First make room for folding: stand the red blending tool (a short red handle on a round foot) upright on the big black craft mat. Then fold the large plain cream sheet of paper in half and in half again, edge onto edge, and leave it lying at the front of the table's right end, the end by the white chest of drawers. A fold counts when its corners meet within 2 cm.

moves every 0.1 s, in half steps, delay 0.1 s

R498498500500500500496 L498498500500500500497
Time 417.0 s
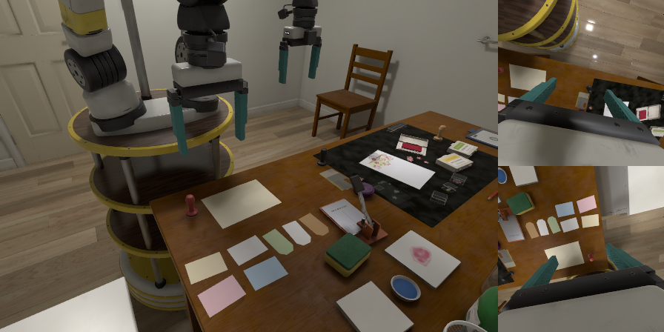C533 R487560364500600500414500449110e422456411 L544556466500600500586500551110e476446503

R483504498 L485504489500498500500
R458516496500500500490 L466514471500494500493
R432526492 L449524453500492500500
R417532489500498500494 L438530439500490498495
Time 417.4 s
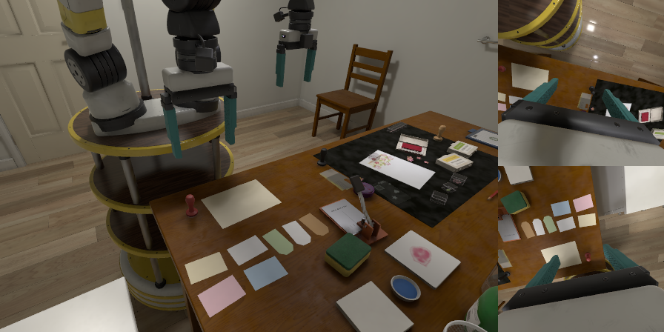C533 R479564363500600500414500449100e418454411 L538559460500600500584500554103e475446503

R408536487 L431532434500490498500
R405538488500498500494 L431532434498490500496
R405538488 L431532434498488500500
R406538488500498500493 L431532434500488500496
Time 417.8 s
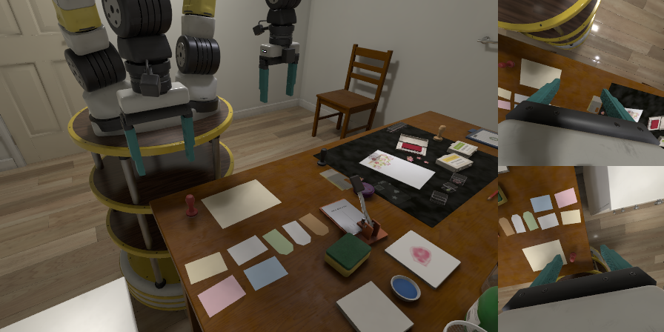C533 R458572360500600500415500448088e409452412 L523567445501600500579499562094e477445499

R406536488 L431532434498490500500
R406536488500500500494 L431534434498490500495
R406538488 L433534434498490500500
R406538488500498500496 L432534432499490502496
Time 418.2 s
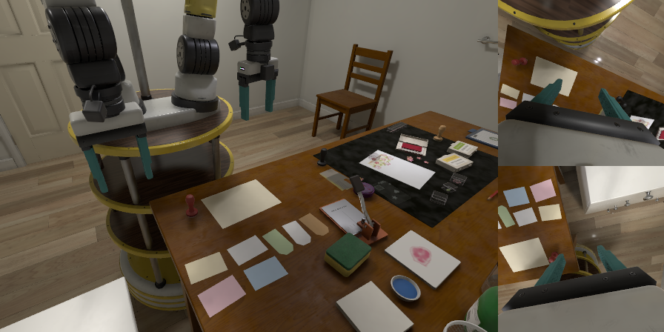C533 R438581357500600500415500447075e402452410 L507575430501600501574499568085e480446488

R415534490 L432532432499488502500
R428528493 L433532434498488500495
R447520494 L433534434498490500500
R468510497 L433534434498490500496
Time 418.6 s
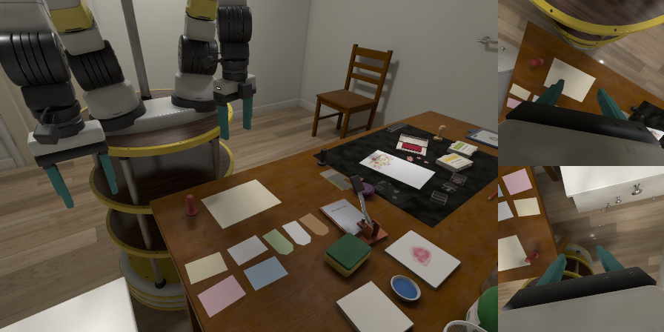C533 R422588355501600500416501446071e397453407 L492582415500600501567499574076e482448472

R487504499 L433532434498488500500
R497500503 L433532434498488500495
L433536434498488500500
R500498502 L433538436498488500495
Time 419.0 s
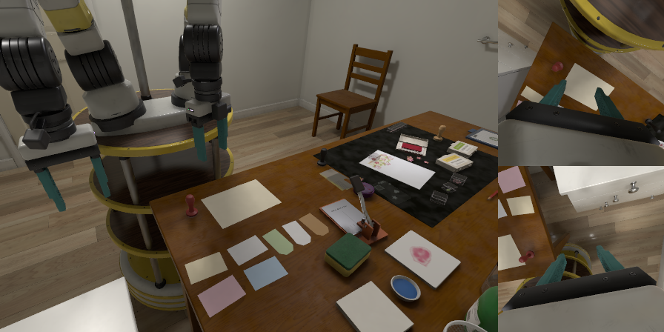C533 R420588355500600500416500446071e396453407 L477590400501600501560499580067e478452453

L443546442498492500500
L454558455498496500500
L468558471
L484544485
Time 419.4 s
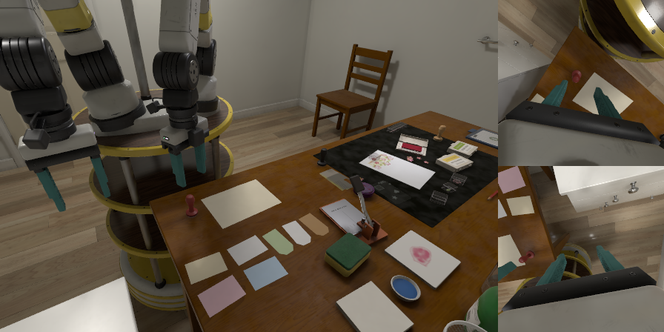C533 R420588355500600500416500446071e397453407 L466602389501600501557499582062e472460436

L495526495
L498510500498500500497
L499500502500498500497
L500498502
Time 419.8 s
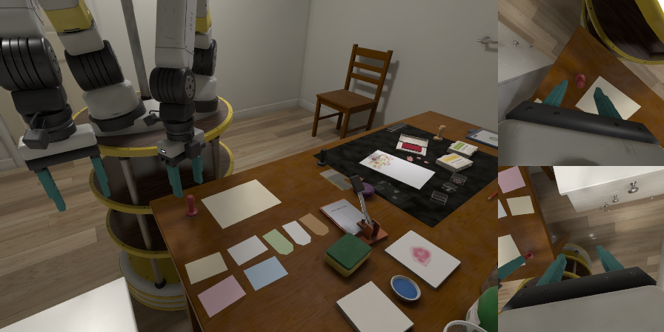C533 R420588355500600500416500446071e397453407 L465606388501600500556500583062e471462433

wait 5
L501498504
R501498504
L501498504
hold
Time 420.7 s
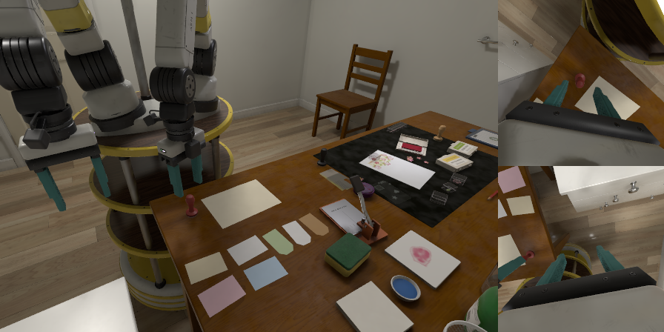C533 R420588355500600500416500446071e397453407 L466606389501600500556499583059e471462433

hold
L500502502
L498518500
L498536499
L498554499
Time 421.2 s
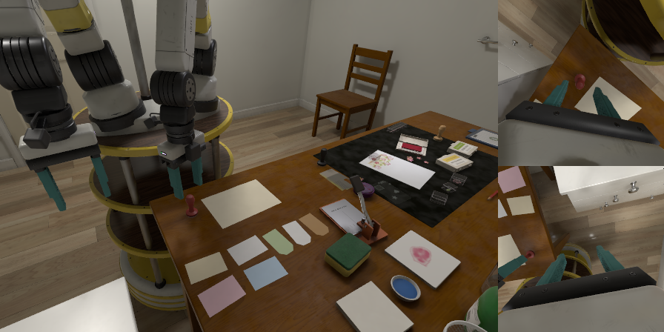C533 R420588355500600500416500446071e397453407 L465610388501600500556499583059e471465430

L496562499
L496552499
L498534500
L499516502
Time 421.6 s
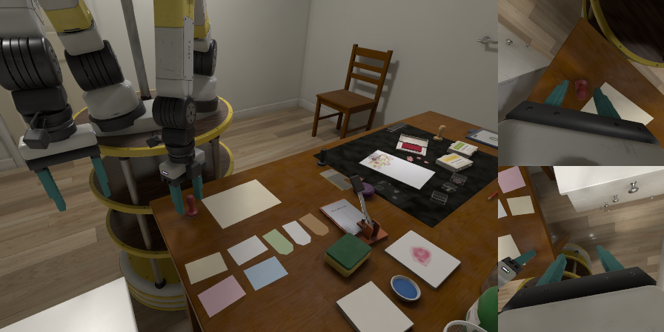C533 R420588355500600500416500446071e397453407 L465622388501600501556499583059e469472421

hold
hold
L502498501498500500460
L500498502498500500460
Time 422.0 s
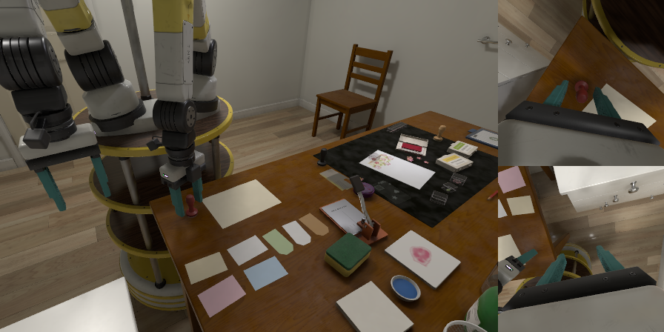C533 R420588355500600500416500446071e397453407 L464622388500600500556500583059e468472420

L500500502500500500460
L500500502500500500460
L500498502500500500468
hold
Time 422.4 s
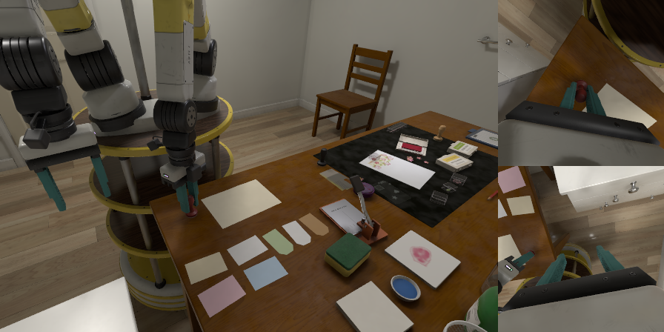C533 R420588355500600500416500446071e397453407 L465622388500600500556500583023e468472420

hold
hold
L500496502
L500484502
L500472502
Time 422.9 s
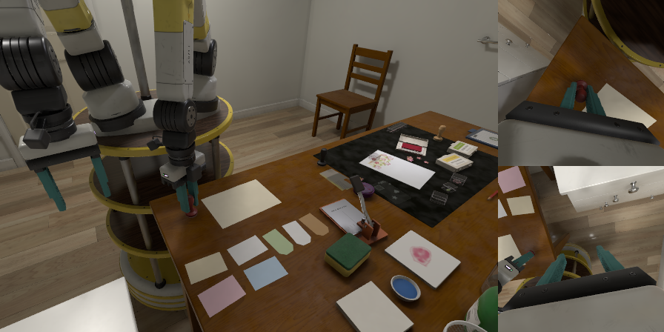C533 R420588355500600500416500446071e397453407 L465622388501600500556500583022e469471421

L500480502
hold
L500498502
hold
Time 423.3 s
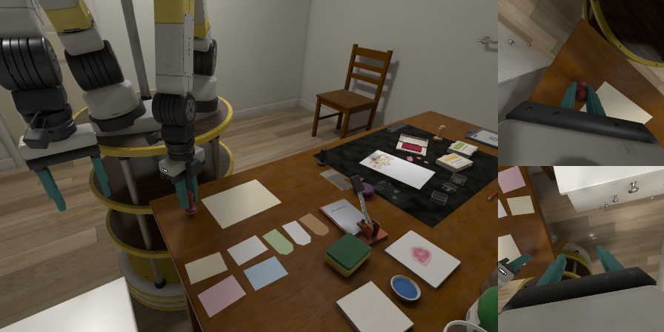C533 R420588355500600500416500446071e397453407 L465618387500600500556500583022e469470423

L503498505
L524498515
L549498525
L565498532
L574498536
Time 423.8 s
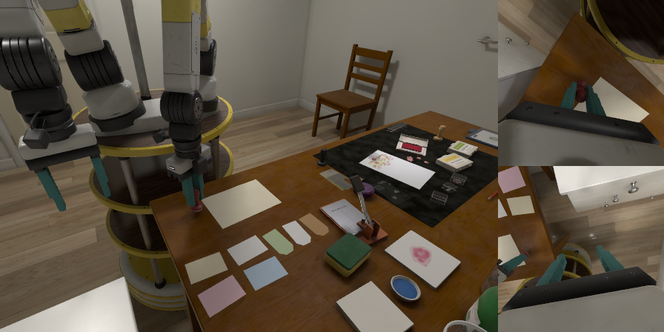C533 R420588355500600500416500446071e397453407 L472618391500600500556500583022e476468426

L577498537
L577498537
L576498535
L574498536
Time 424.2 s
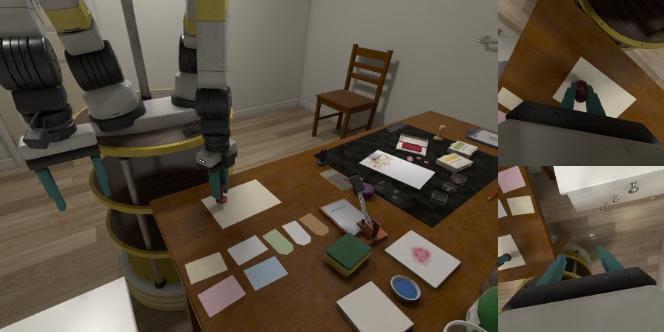C533 R420588355500600500416500446071e396453407 L489618399500600500556500583022e488467431

L575498538
R499498502 L577498537
L577498537
L575498538
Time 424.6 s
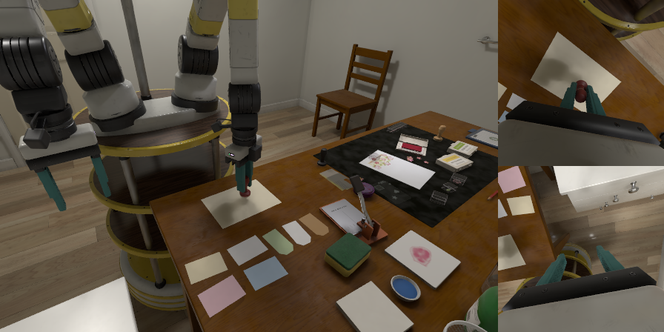C533 R420588355500600500416500446071e396453407 L507618406500600500556500583022e500467438

L574498536
L576498535
L576498535
L575498538
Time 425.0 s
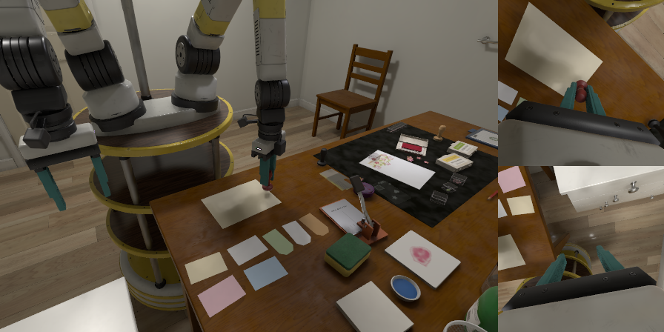C533 R420588355500600500416500446071e396453407 L524618414500600500556500583022e510468447

L576498535
L576498535e550514544
L574498536e548516544
L575498538e540516540
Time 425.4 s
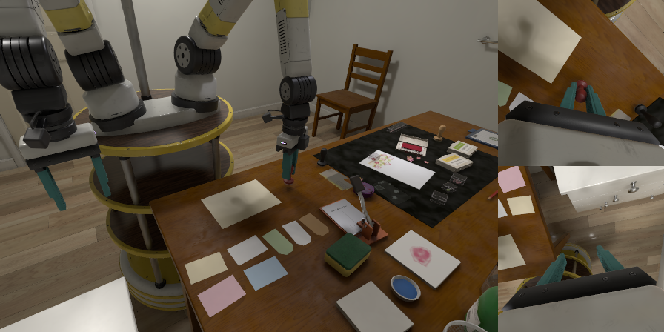C533 R420588355500600500416500446071e396453407 L541617422500600500556500583022e521471457

L574498536e538518536
L574498536e535518535
L574498536e533520533
L576498535e532522531
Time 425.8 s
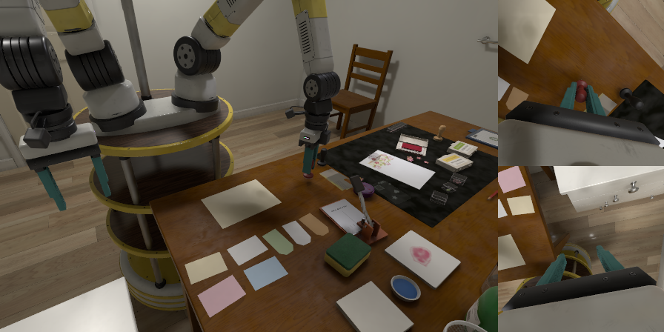C533 R420588355500600500416500446071e396453407 L558617430500600500556500583022e528474466

L576498535e532524529
L575498538e529524528
L573498538
L571498540
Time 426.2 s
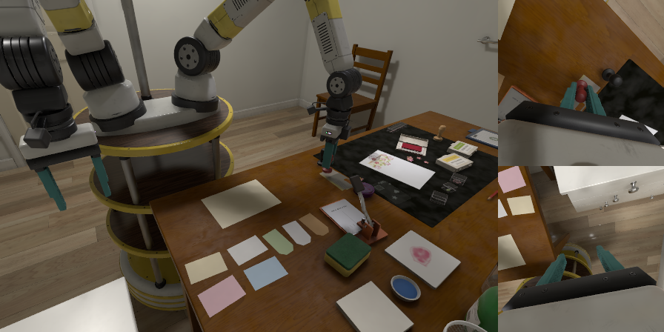C533 R420588355500600500416500446071e396453407 L576617438500600500556500583022e535479473

L568500545
L564502551
L553504549
L540508540
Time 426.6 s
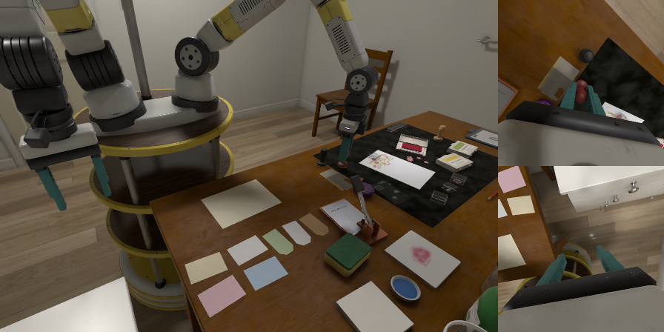C533 R420588355500600500416500446071e396453407 L591618448500600500556500583022e540485480

L524516523
L508522508
L499516502
hold
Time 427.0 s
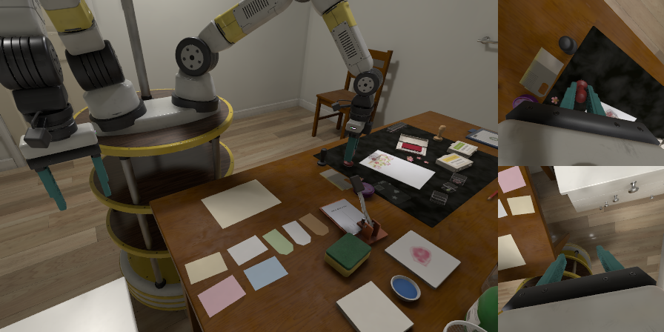C533 R420588355500600500416500446071e396453407 L595622452500600500556500583022e543488481

hold
L496500501500500502532
hold
hold
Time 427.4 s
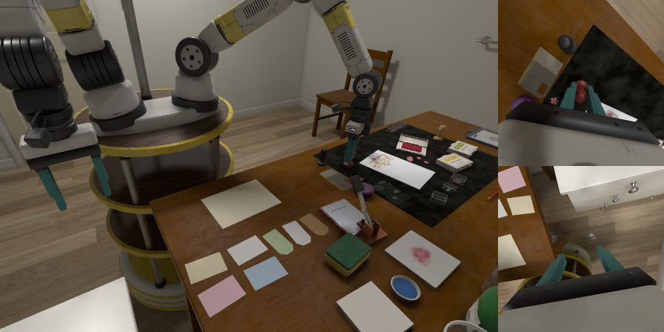C533 R420588355500600500416500446071e396453407 L595622452500600500556500583022e543489481

hold
hold
hold
hold
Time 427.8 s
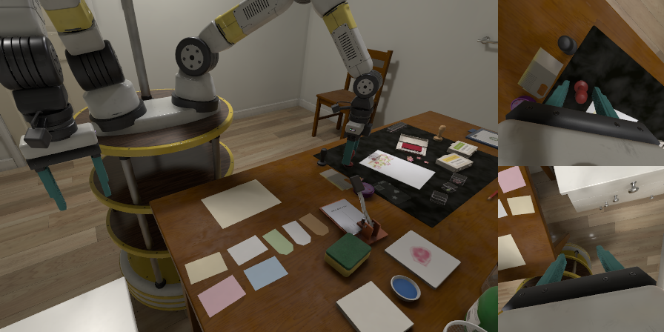C533 R420588355500600500416500446071e396453407 L595622452500600500556500583054e543489481

hold
R511502510 L500484502
R534508523 L500462502
R556514536 L498438500
R573520546 L496416501
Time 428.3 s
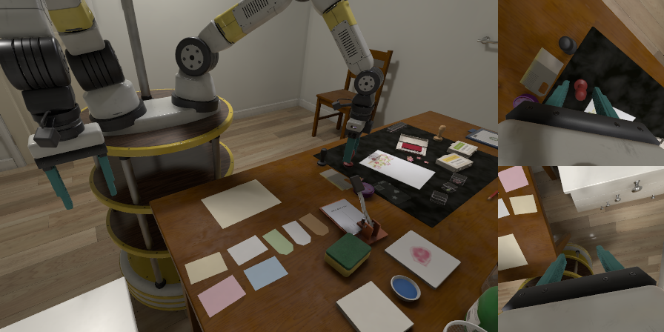C533 R426590358500600500416500446071e400453407 L595617452500600500556500583054e540484482

R582522550 L487410497500498502500
R582522552 L471418489499490506500
R582522552 L452440479499478513507
R584522552 L432468473501464520500
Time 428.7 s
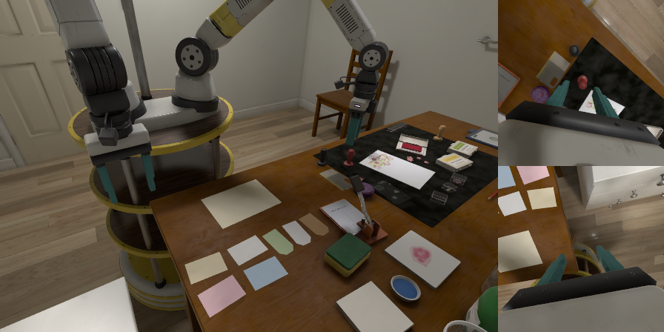C533 R444595369500600500416500446071e412455407 L591598450497600500551502586054e532474483

R584522552 L420490468500456527513e496498491
R585522554 L413498463500456527500e501502494
R583522554 L411500464500456527506
R582522552 L411500462500454527500
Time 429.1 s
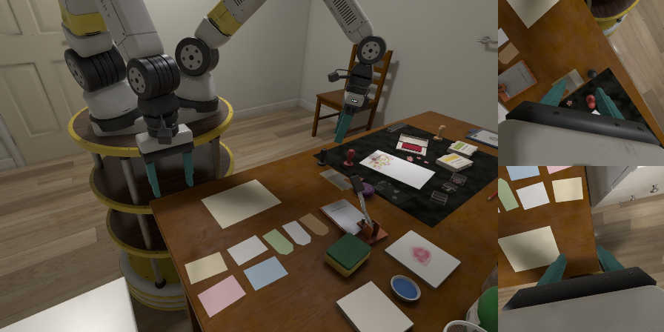C533 R464600381500600500416500446071e427458409 L573596443479598496520508598073e530473481

R584522552 L413500461500454527505
R584520552 L410500460498456527500
R581526553 L413498461498456527506
R576538550 L413498461500454527500
